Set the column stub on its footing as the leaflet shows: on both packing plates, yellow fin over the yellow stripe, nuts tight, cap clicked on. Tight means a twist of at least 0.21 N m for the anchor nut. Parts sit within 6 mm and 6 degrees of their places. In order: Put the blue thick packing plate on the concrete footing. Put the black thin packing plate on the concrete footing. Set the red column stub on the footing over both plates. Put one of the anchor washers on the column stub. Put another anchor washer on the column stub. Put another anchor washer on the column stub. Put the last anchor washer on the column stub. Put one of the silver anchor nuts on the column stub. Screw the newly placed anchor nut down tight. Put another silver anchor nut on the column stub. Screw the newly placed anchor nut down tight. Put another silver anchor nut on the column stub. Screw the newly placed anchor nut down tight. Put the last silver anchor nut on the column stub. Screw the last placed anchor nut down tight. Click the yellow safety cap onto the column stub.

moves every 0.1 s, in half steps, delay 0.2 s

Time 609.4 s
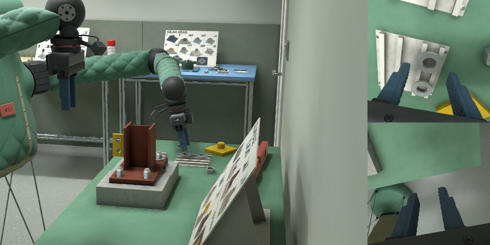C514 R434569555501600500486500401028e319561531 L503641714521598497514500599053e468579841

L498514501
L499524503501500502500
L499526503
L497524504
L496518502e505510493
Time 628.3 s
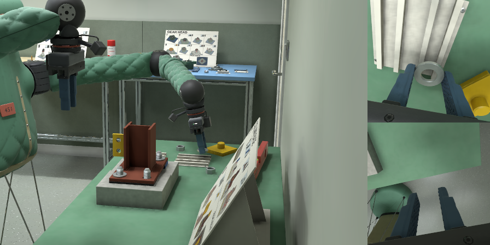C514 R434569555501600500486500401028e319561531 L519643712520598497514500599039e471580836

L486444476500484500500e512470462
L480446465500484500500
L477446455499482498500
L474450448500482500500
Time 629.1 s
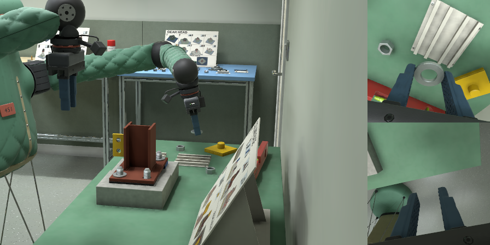C514 R434569555501600500486500401028e319561531 L512621697521598502492500600039e475568821

L470450441500482500500
L470450441498482501500e508468424
L468450442498482501500e507470425
L469448444499482498500
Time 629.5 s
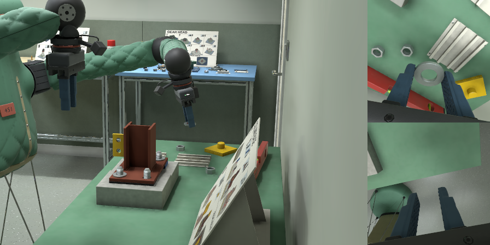C514 R434569555501600500486500401028e319561531 L506611685520598505478499598039e477562808

L470450446500482500500
L471450443500482500500
L470452441500482500500
L469460435499482498500
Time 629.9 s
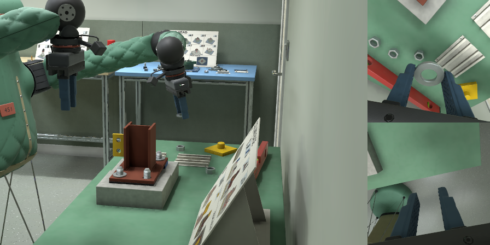C514 R434569555501600500486500401028e319561531 L500601672520598508465500594039e478555794

L467472431499482498500
L466482428500482500500
L467490427498482501500e491492408
L468496429497484499500
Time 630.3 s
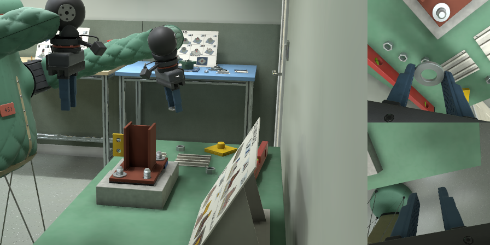C514 R434569555501600500486500401028e319561531 L494593657519598510453500588039e477549779

L466498430499484498500
L465496430500486500500
L466496430500488500500
L466496430
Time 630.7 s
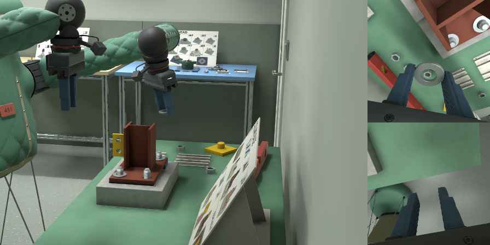C514 R434569555501600500486500401028e319561531 L487593641517598512442500581039e475547762

L465496426497496499500
L466500425
L469510430
L473530447
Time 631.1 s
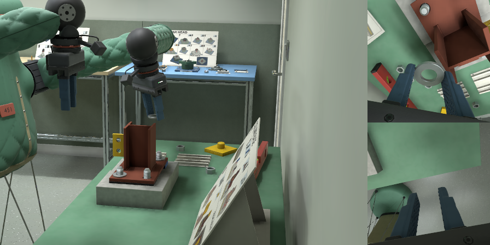C514 R434569555501600500486500401028e319561531 L480592624516598513437500577039e471546745

L481550467500500500500
L490558489
L497558504
L500554509
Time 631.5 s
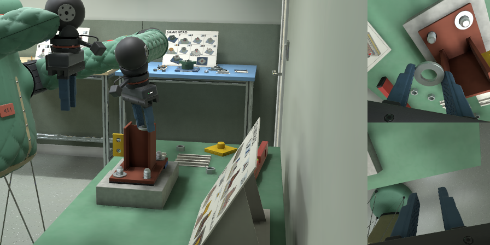C514 R434569555501600500486500401028e320561531 L475601612516598514436500577039e469551732

L498548510
L499540507
L501534506
L499524507
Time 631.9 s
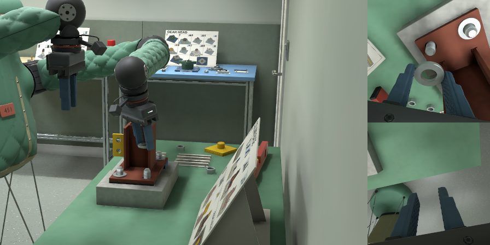C514 R434569555501600500486500401028e320561531 L475611613516598513436500577039e470556733

L499516507
L498510505
L499506503
L499502503
